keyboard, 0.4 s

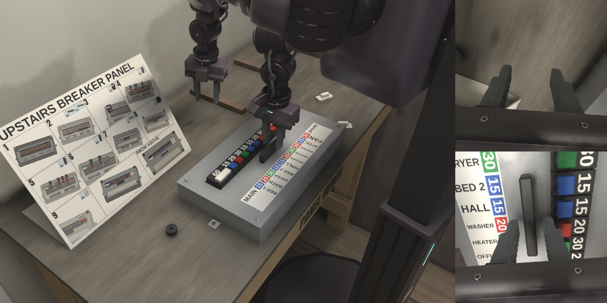R 108 652 798, 0 100 0, -81 0 58, 28. L -66 638 985, -2 100 1, 96 2 -28, 44. Base. Camera 1572, -1 65 76, 100 1 0

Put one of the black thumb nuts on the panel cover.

R> d27 r29 w52 q27 z16 L> a82 f30 w12 i1 q15 j4
